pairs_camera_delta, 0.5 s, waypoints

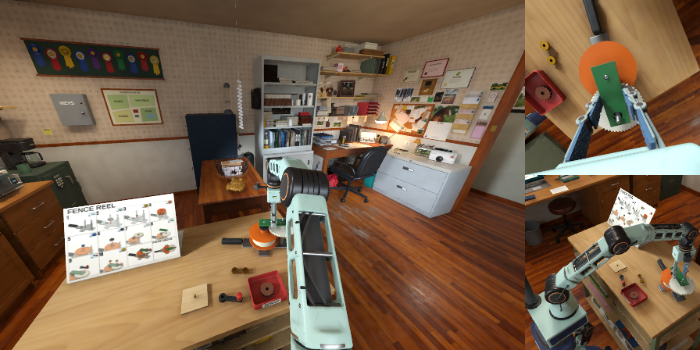R 53 215 849, 1 92 39, 2 -39 92, 47. Camera 682, 0 -92 -39

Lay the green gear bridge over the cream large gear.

position x=+0 y=+9 z=+4 rotation rx=-0.2 ry=-0.2 rz=+0.3 grip=-12
